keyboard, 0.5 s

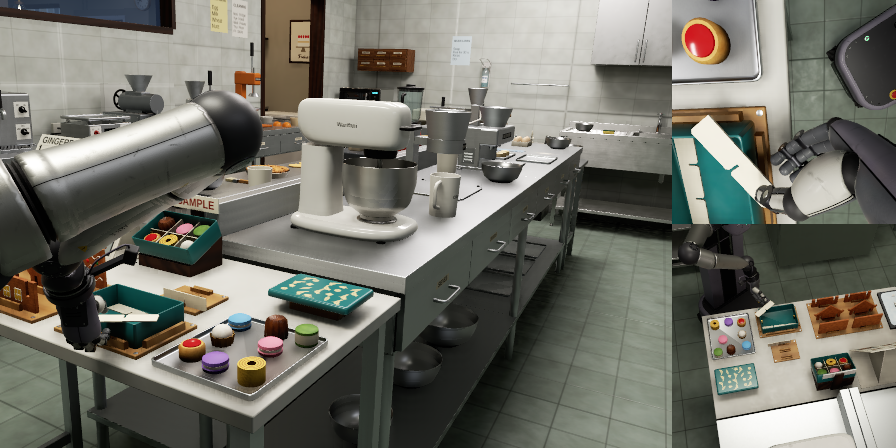R -353 387 848, -9 37 92, 5 93 -37, 22, tips 12 22 105, 17 57 106, 3 57 105, -10 57 102. Base. Camera 441, 1 25 97, 100 -4 0

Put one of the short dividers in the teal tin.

> f4 i3 j1
